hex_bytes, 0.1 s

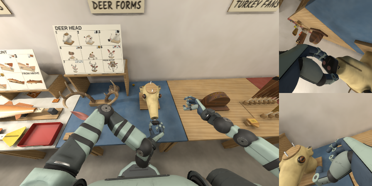R 261 455 329, -85 34 40, 42 -2 91, 27, tips 13 12 91, 13 66 92, 5 37 62, -8 34 55. L 94 542 239, -5 0 100, -96 -28 -5, 38, tips 12 -14 105, 19 -64 105, 5 -64 105, -8 -37 47. Base. Head -3 48. Camera 686, 0 75 66, 100 0 0

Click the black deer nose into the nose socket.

800800800800800800AA88008008008008008008008008008008008008097FD804800800800B73800800800800800800800800800800800800800800800800800
